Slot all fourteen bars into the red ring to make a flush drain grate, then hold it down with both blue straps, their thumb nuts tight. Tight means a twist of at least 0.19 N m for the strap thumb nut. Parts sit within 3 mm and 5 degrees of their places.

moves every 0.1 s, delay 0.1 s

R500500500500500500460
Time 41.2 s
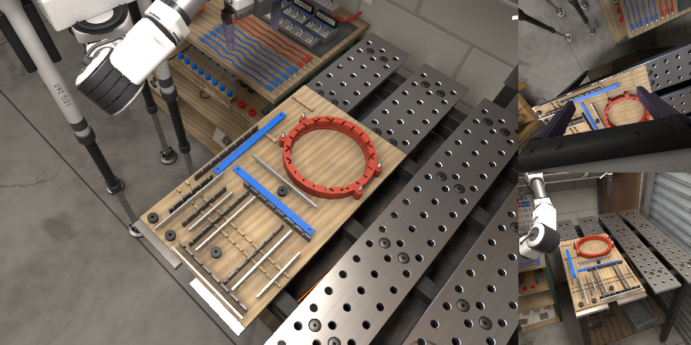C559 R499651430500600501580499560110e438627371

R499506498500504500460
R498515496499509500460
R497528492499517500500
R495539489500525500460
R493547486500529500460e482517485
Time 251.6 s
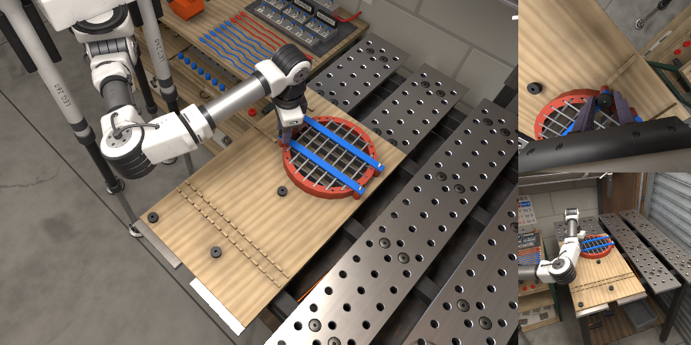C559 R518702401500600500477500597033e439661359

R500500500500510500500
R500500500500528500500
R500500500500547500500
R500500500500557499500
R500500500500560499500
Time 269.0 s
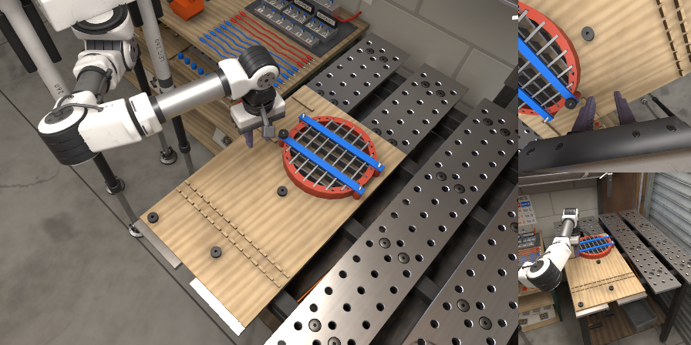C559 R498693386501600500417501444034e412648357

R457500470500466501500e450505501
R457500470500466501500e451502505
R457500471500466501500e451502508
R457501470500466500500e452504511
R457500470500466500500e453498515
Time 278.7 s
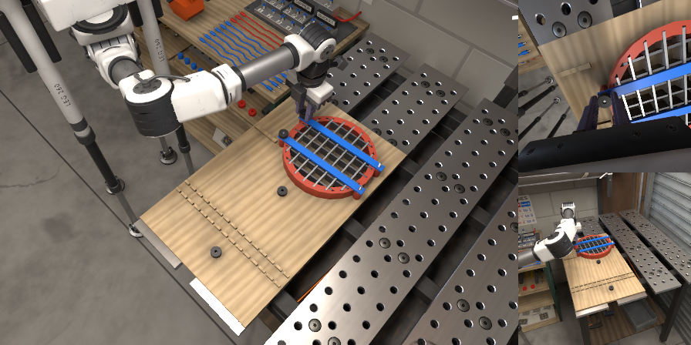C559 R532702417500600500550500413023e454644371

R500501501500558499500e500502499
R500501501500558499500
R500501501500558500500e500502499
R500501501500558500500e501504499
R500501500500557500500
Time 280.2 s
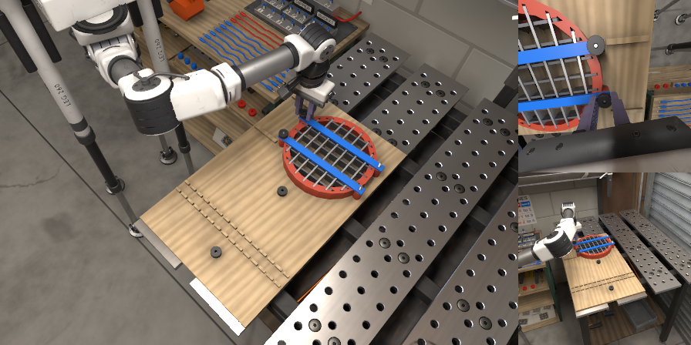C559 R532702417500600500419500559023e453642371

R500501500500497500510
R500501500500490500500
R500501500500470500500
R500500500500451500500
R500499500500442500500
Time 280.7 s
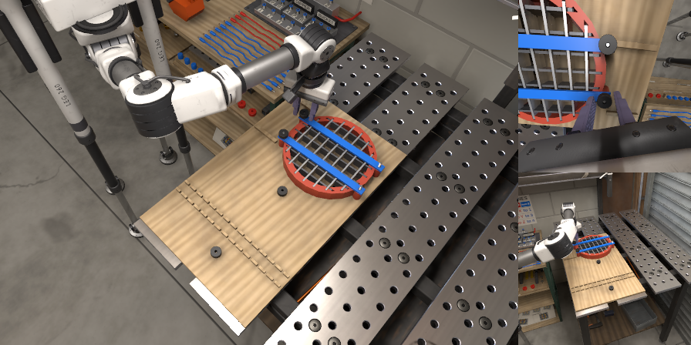C559 R532702417500600500403500523033e454644370

R500499500500441500500
R500500500500440500500e503517496
R500500500500440500500
R500501500500440500500
R500500500500441500500
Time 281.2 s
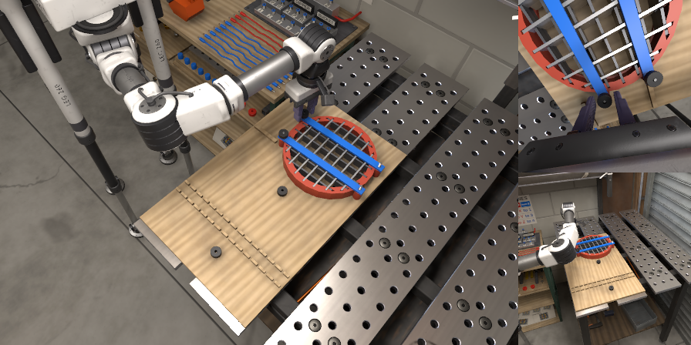C559 R532702417500600500434500425033e455652369

R500500500500441500500
R500500500500440500500
R500500500500440500500
R500500500500440500500e503513499
R500500500500440500500
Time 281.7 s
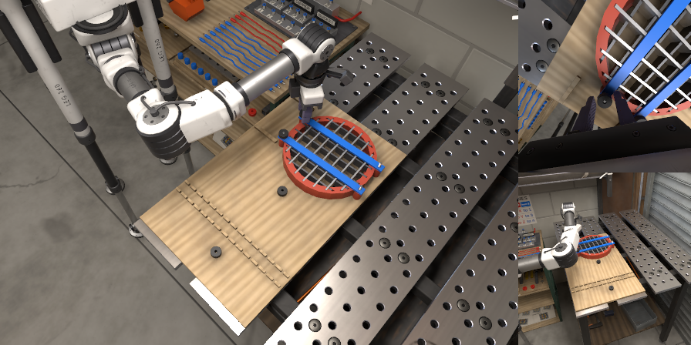C559 R532702417500600500535500406033e456658368

R500500501500440501500e501502500
R500500500499441501500e500494501
R500500500500441500500
R500501500500440500500
R500501500500440500500e500501500
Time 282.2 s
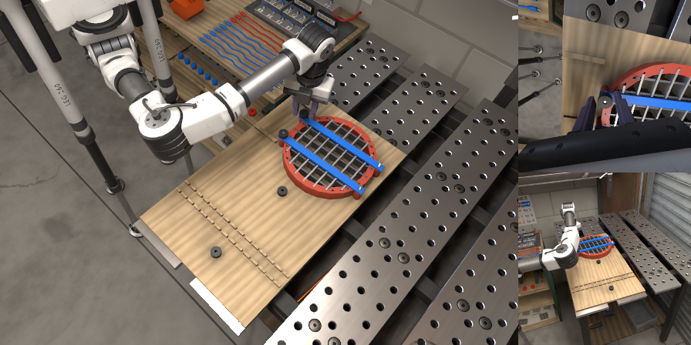C559 R532702417500600500599500487033e457659368

R500500500500440500500e499492501
R500499500500440501500
R500500500500440501500
R500501500500441500500
R500500500500441500500e499497500
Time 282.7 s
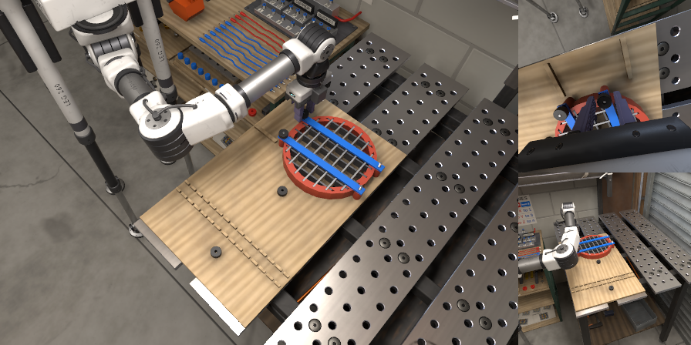C559 R532702417500600500558500581033e457659368

R500499500500440500500e499491501
R500499500500440501500
R500501500500444501500
R500501500500464500500
R500500500
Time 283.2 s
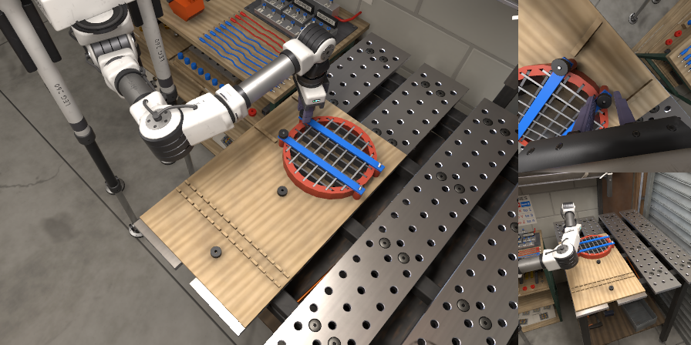C559 R532702417500600500468500595033e457659368

hold
hold
R500500500500503500467
R500500500500510500500
R500500500500529500500
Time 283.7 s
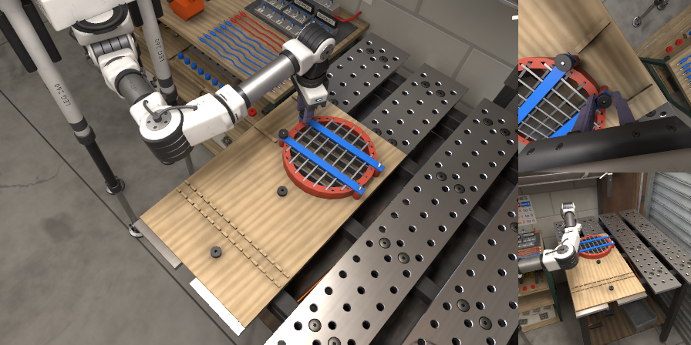C559 R532702417500600500472500596033e457659368

R500500500500548500500
R500500500500557500500
R500500501500559500500
R500500500500560500500
R500500500500560499500
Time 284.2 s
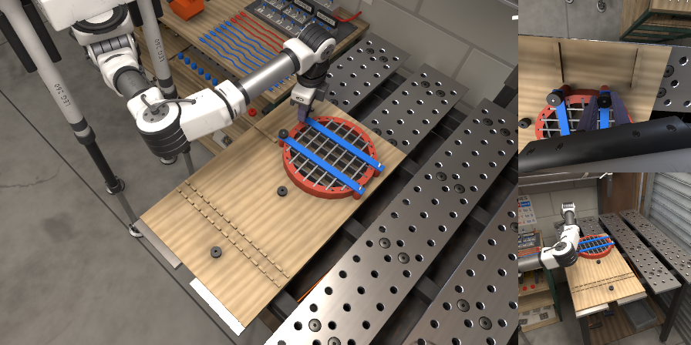C559 R532702417500600500564500577024e456654368

R500500501500560499500
R500500501500559499500
R500500501500559499500
R500500501500560499500
R500500501500560499500
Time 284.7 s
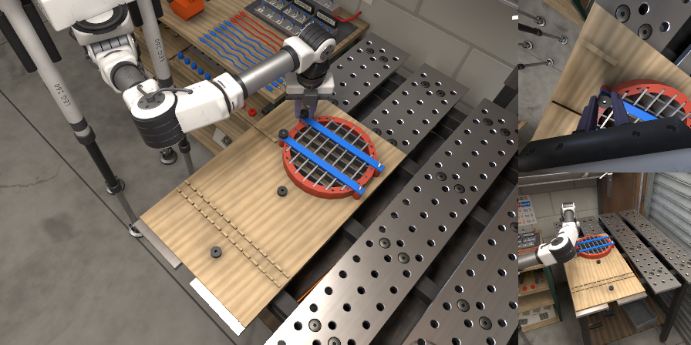C559 R532702417500600500598500480024e454647369

R500500501500560499500
R500500501500559499500e497491502
R500500501500559499500e499499500
R500500501500560499500
R500500501499560499500e500502499
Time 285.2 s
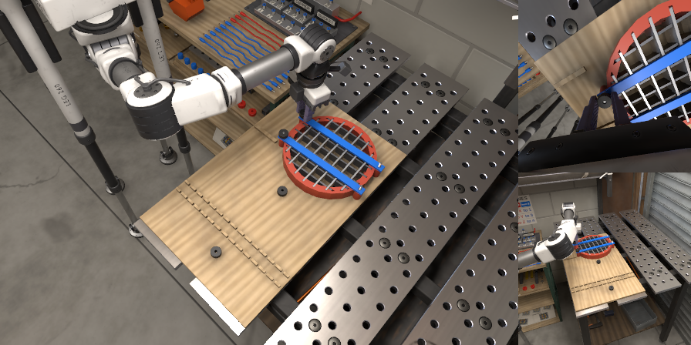C559 R532702417500600501528501404024e454643370

R500500501499560499500
R500500501500559500500e499496501
R500500501500559500500e501502500
R500500500500560500500e500503499
R500500500500560500500e500501500
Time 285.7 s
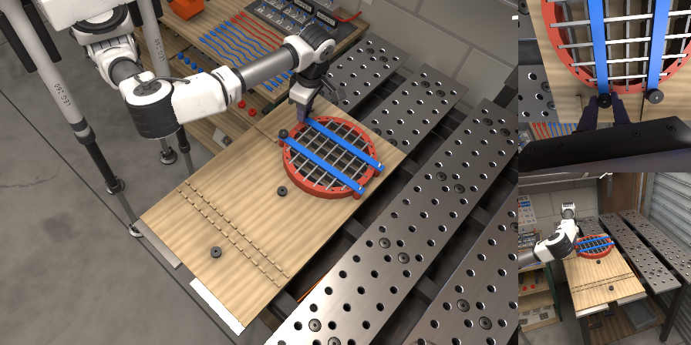C559 R532702417500600501429500430024e454644370

R500500500499560500500e501502500
R500500501499559500500
R500500501500559500500e500499500
R500500500500560500500e500502499
R500500500500556500500
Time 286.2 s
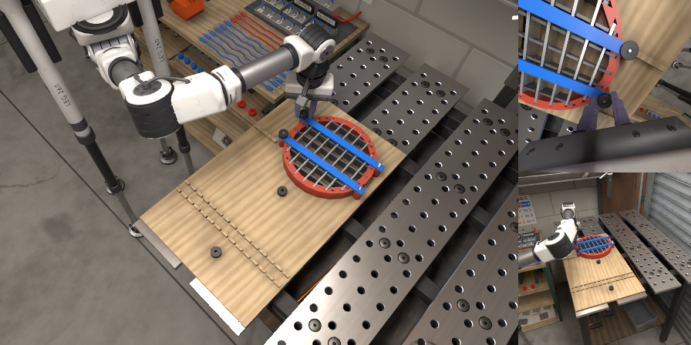C559 R532702417500600500404500530024e454644370

R500500500500536500500
hold
hold
R500500500500500500500
R500500500500500500510
R500500500500497500500
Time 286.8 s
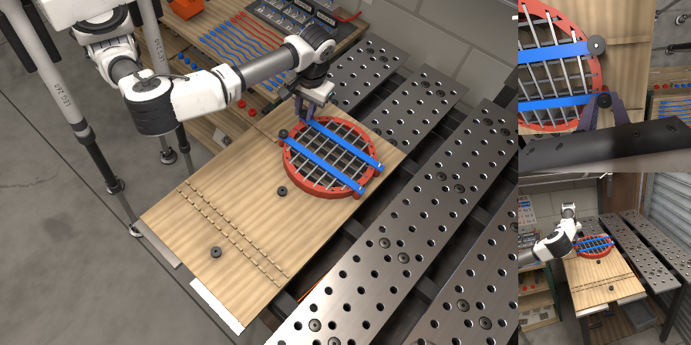C559 R532702417500600500419500558024e453642371

R500500500500490500500
R500500500500471500500
R500500500500452500500
R500501500500443500500e503518495
R500500500500441500500
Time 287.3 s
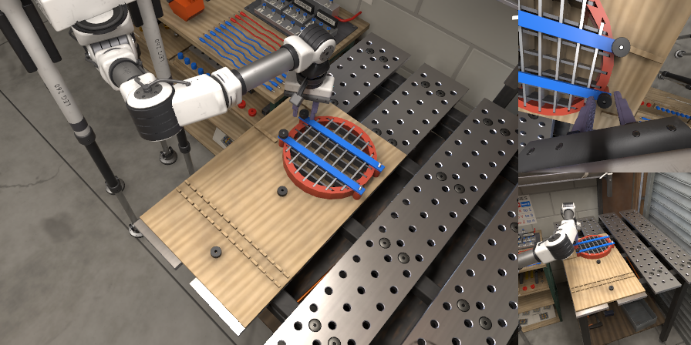C559 R532702417500600501400500501034e454647370

R500500500500440500500
R500500500500440500500
R500500500500441500500
R500500500500441500500
R500500500500440500500
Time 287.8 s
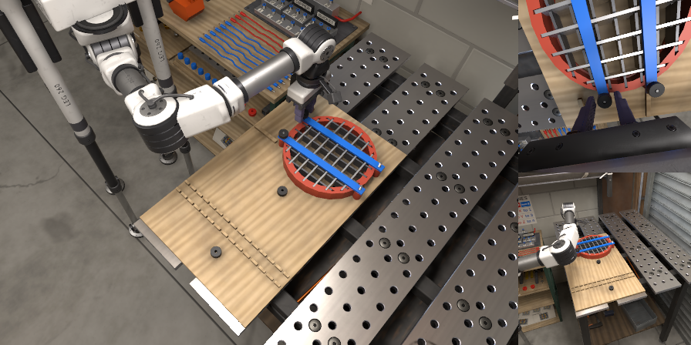C559 R532702417500600501451500413034e455653368

R500500500500440500500
R500500501500440500500e503513499
R500501501500441500500
R500500500500441500500
R500500500500440500500e500499500
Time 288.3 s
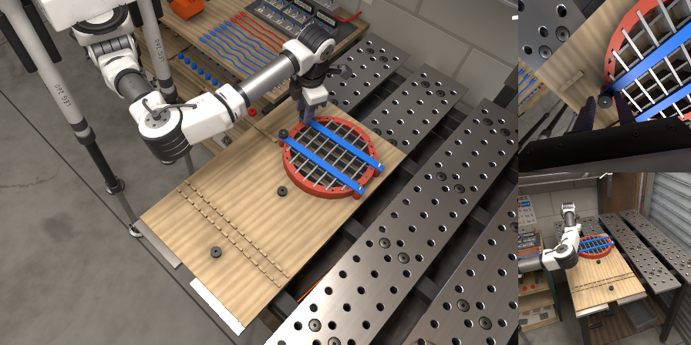C559 R532702417500600501554500416034e457659368

R500500500499440500500e500494501
R500500500499441500500
R500500500500441501500
R500500500500440501500
R500500500500440500500e498494500
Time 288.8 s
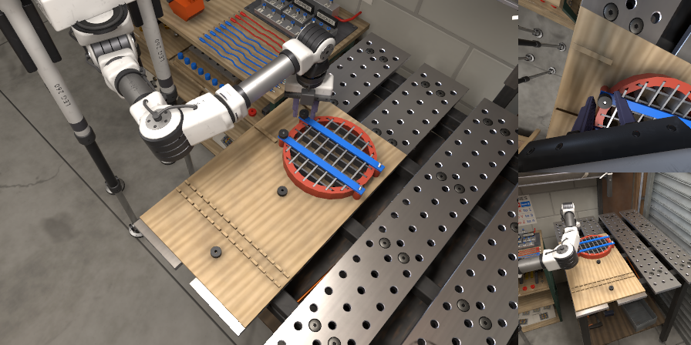C559 R532702417500600500600500508034e457659368

R500500500500440500500
R500500499500441501500
R500500500500441501500
R500500500500440500500e500500500
R500500500500440500500e497491500
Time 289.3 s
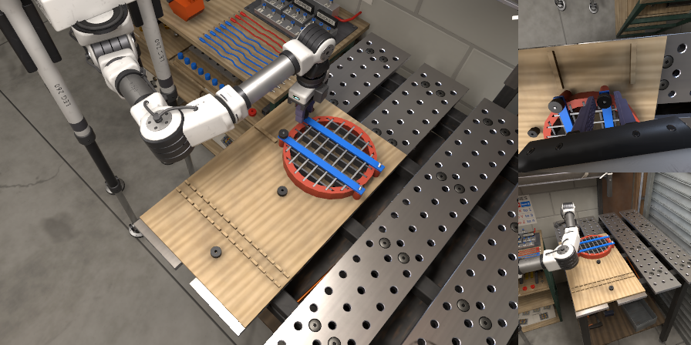C559 R532702417500600500539500592034e457659368

R500500500500440501500
R500500500500445501500
R500500500500465500500
R500500500500486500500
hold
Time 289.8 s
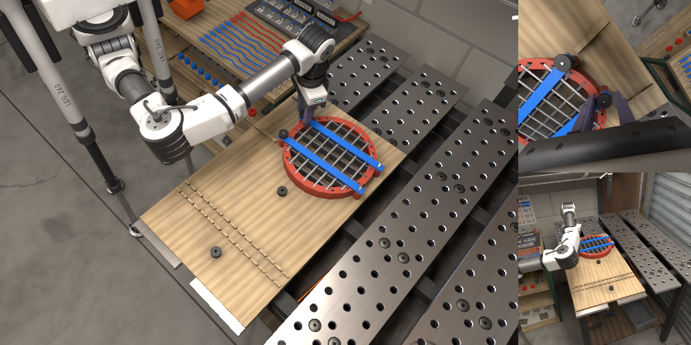C559 R532702417500600500466500594034e457659368

hold
R500500500500504500466
R500500500500510500500
R500500500500529500500
R500500499500548500500
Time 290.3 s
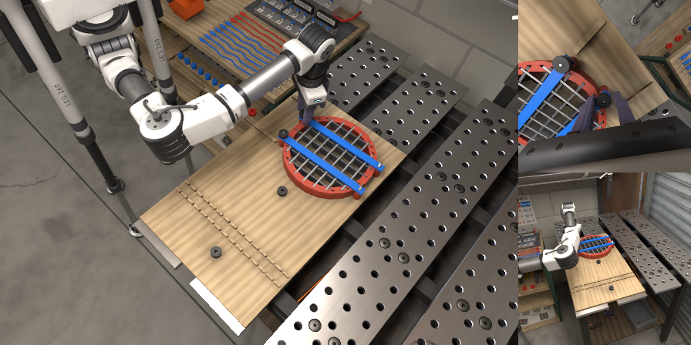C559 R532702417500600500485500599025e457658368

R499500500500558500500
R499500501500559499500
R499500501500559499500
R499500501500560500500
R499500501500560500500
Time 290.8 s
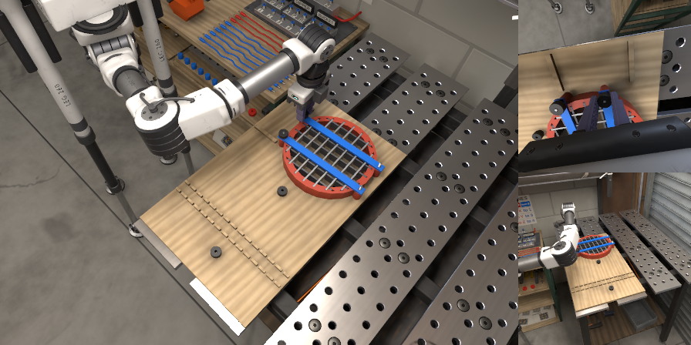C559 R532702417500600500579500561023e455653368

R499500501500559500500
R499500501500559500500
R500500501500560500500
R500500501500560499500
R500500501500560499500
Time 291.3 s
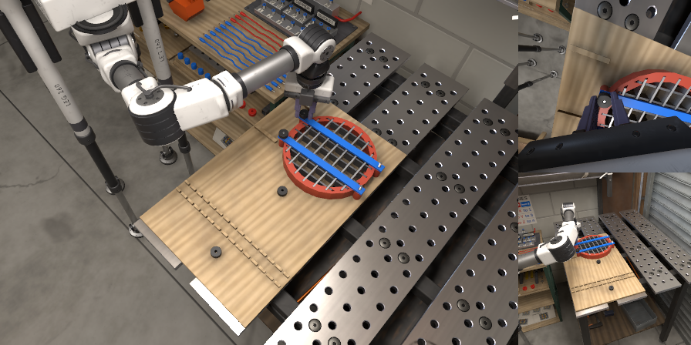C559 R532702417500600500591500459023e454646370

R500500501500559499500e498492502
R500500501500559499500e500500500
R500500501500560499500
R501500501500560499500e500502499
R501500501499560499500e500502499
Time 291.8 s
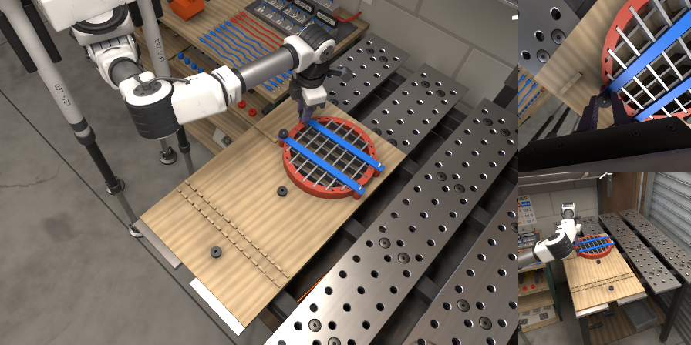C559 R532702417500600500507500400023e454644370

R501500501499560499500
R501500500499560499500e500500500
R500500500499559499500
R500500500500559500500e500501500
R500500500500560500500e500503499
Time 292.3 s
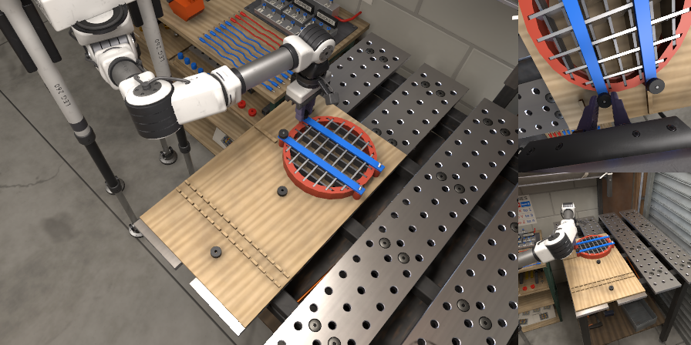C559 R532702417500600500415500447023e453643371

R500500500500560500500
R500500500500560500500e500502499
R500500500500560500500e500503499
R500500500500556500500
R500500500500536500500
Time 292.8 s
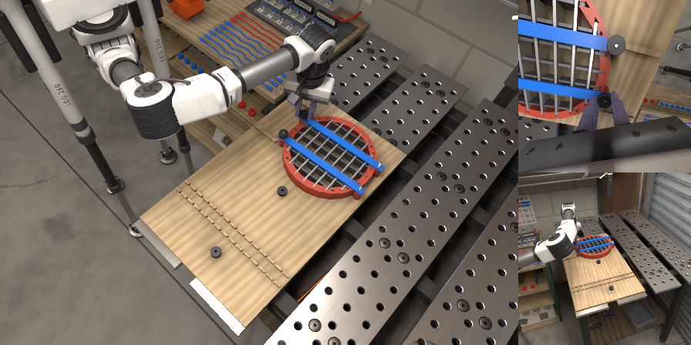C559 R532702417500600501412500548023e454643371

hold
hold
hold
R499500500499497500510
R499500500499490500500
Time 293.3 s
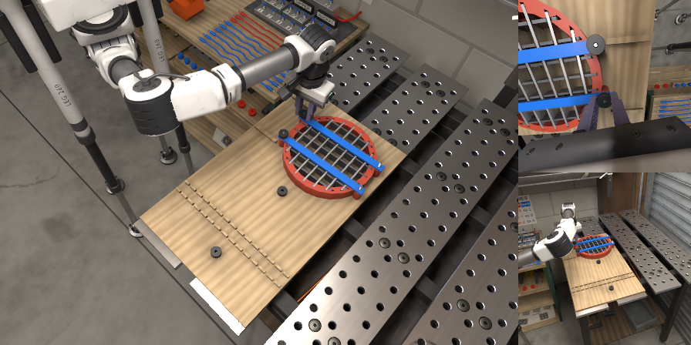C559 R532702417500600500418500557023e453642371

R499500500500471500500
R499500500500452500500
R500500500500442500500e503517495
R501500500500440500500
R500501500500440500500
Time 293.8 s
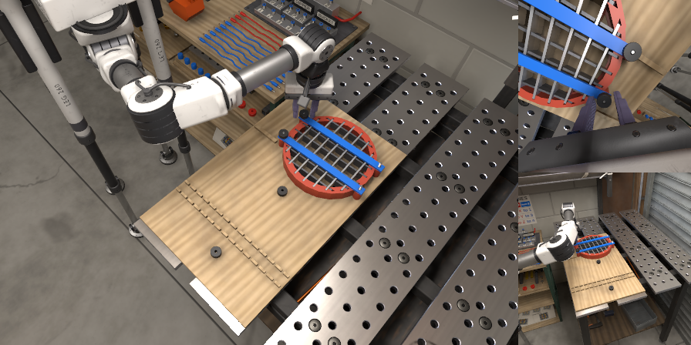C559 R532702417500600500402500480033e454648369

R500500500500440500500
R500500500500441500500
R500500500500441500500
R500500500500440500500e503514498
R500500500500440500500
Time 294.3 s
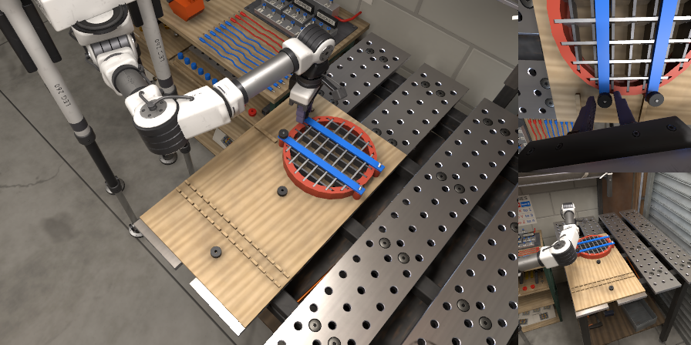C559 R532702417500600500471501404033e455655368

R500500500500440500500
R500500500499440500500
R500500500499440500500
R500500500500441501500
R500501500500441501500e500496501
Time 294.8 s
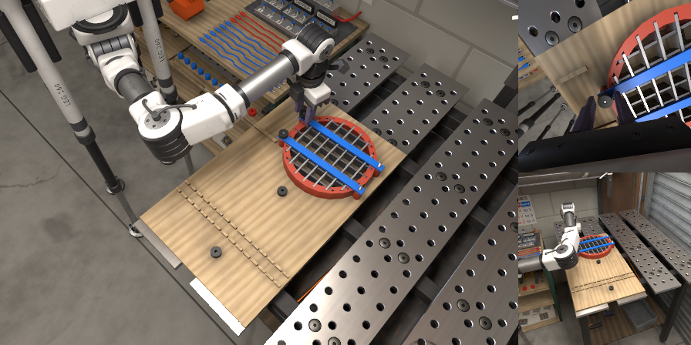C559 R532702417500600500571500430033e457659368

R500500500500440500500
R500499500500440500500
R500500500500440501500
R500501500500441501500e499497500
R500500500500441500500e498493500
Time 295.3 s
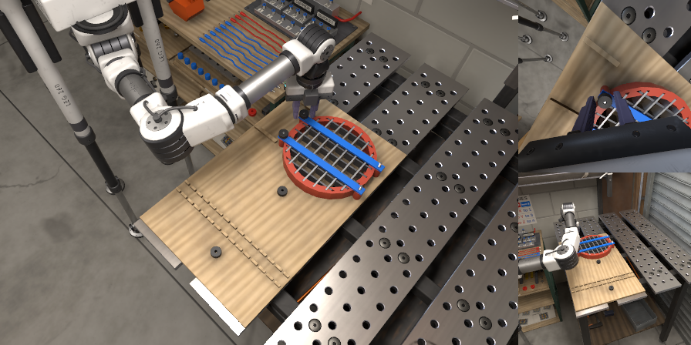C559 R532703417500600500596500530033e457659368

R500499500500440500500
R500500500500440500500
R501501500500440500500
R500500500500440501500e499493501
R500500500500440501500
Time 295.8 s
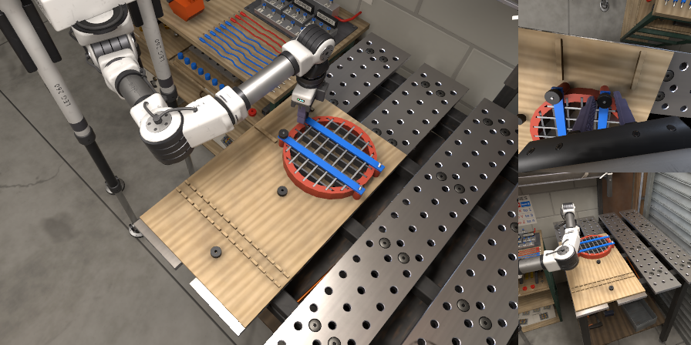C559 R532703417500600501518499598033e457659368

R500499500499445500500
R500500500500465500500
R500500500500486500500
hold
hold
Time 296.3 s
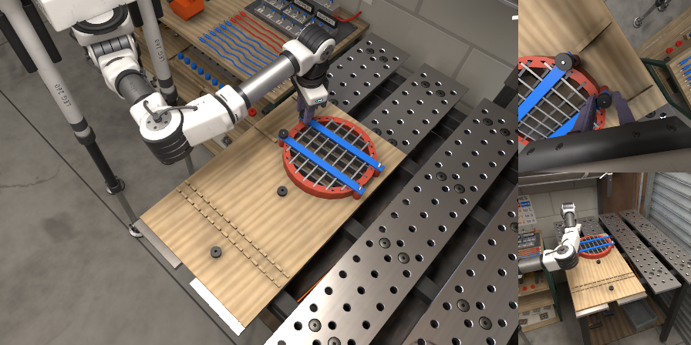C559 R532702417500600500466500594033e457659368

R500500500500504500467
R500500500500510500500
R500500500500529500500
R500501500500548500500
R500501500500558500500
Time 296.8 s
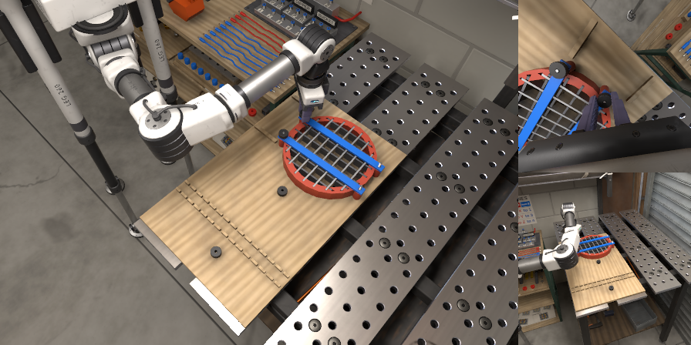C559 R532702417500600500504500600023e456657368

R500501500500559500500
R500501501500560500500
R500501501500560499500
R500501501500560499500
R500501501500559500500
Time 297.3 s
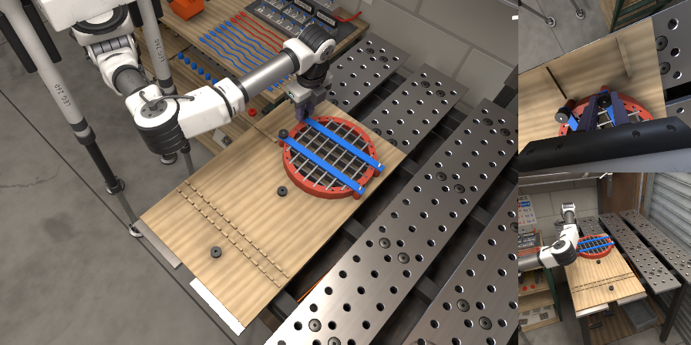C559 R532702417500600500590500543023e455652369

R500501501500559500500
R500501501500560499500
R500501501500560499500
R500501501500560499500
R500501501500560499500e498493501
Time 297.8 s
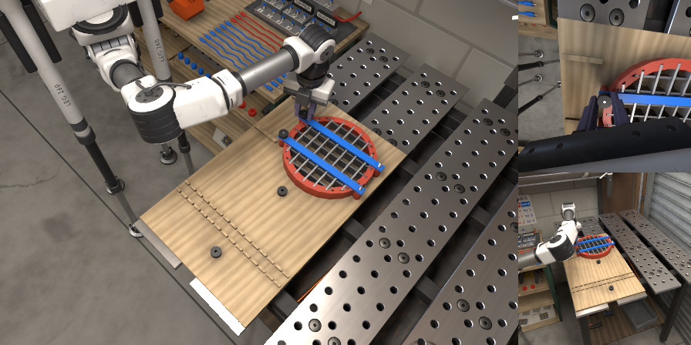C559 R532702417500600500580500441023e454645370

R500501501500560499500e499498500
R500501501500559499500
R500501501500559499500e500500500
R500501501500560500500e501502500
R500501501500560500500e500500500
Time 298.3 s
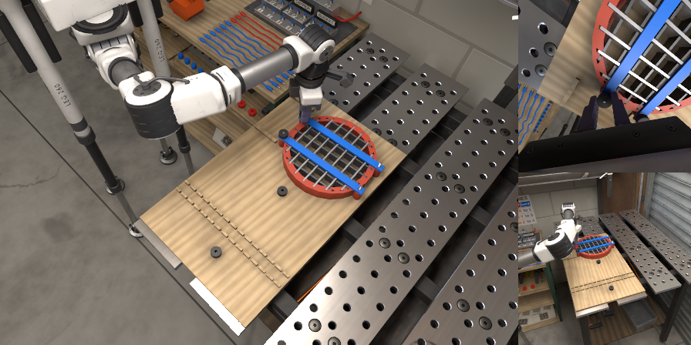C559 R532702417500600500485500401023e453644370

R500501501500559500500e501502500
R500501500500559500500
R500501500500560500500e501503499
R500501500500560500500e501504499
R500501500500560500500
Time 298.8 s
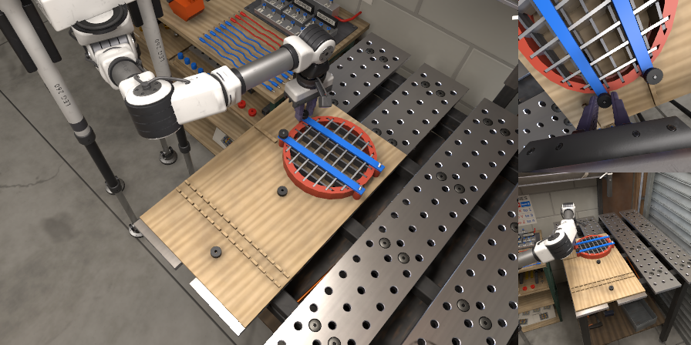C559 R532703417500600500406500466023e454644370

R500501500499560500500e500501500
R500501500499560500500e501503499
R500501500500556500500
R500501500500536500500
hold
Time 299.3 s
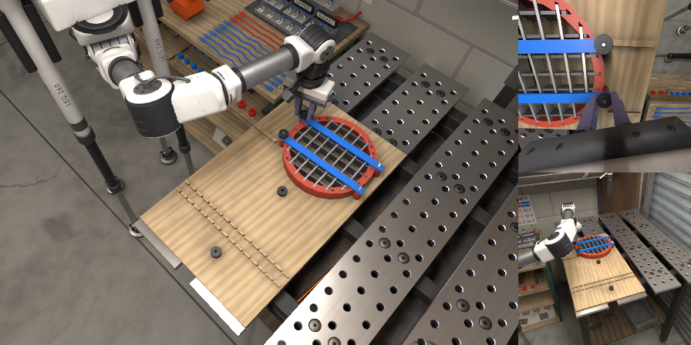C559 R532703417500600500418500557023e454642371

hold
hold
R500501500500496500510
R500501500500490500500
R500501500500471500500
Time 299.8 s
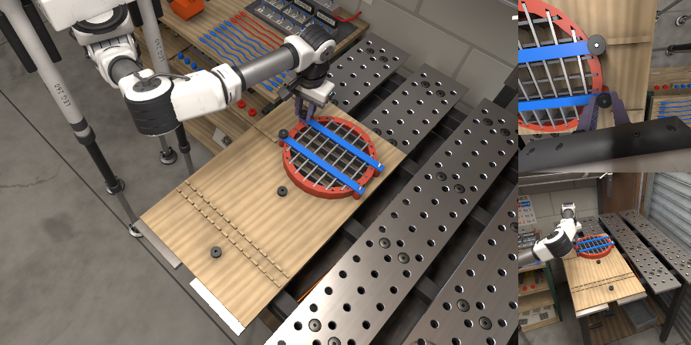C559 R532703417500600500416500554032e454642371

R500500500500452500500
R500499500500442500500
R500499500500440500500
R500500500500440500500e503517496
R500500500500440500500
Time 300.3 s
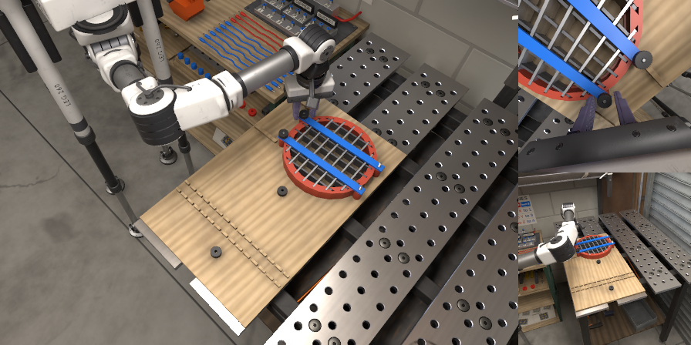C559 R532703417500600500408500460033e455649369

R500500500500440500500
R500500500500440500500
R500500500500441500500
R500501500500441500500
R500500500500440500500
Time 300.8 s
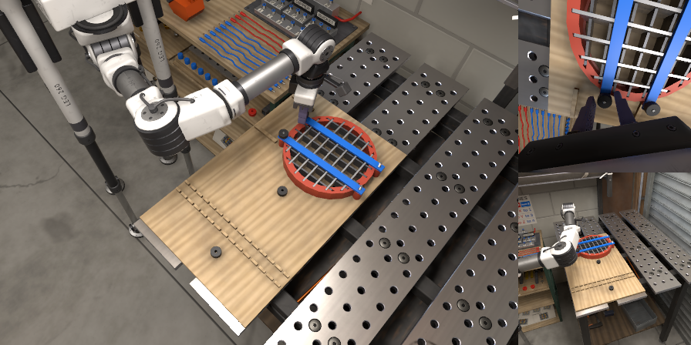C559 R532703417500600500492500400033e456655368

R500500500500440500500e504511500
R500500500499440500500
R500500501500440500500
R500500500500440501500e501498501
R500500500500441501500e500494501
